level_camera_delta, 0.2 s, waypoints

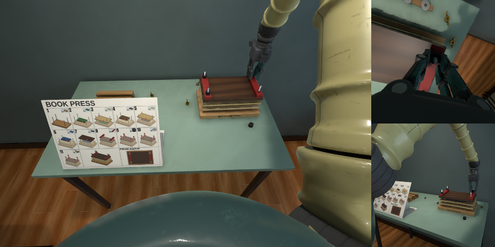R 341 555 759, 0 100 0, 100 0 6, 23. Head -14 52. Camera 722, 0 78 62, 100 0 0

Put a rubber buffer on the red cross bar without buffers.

R500502500500500500478
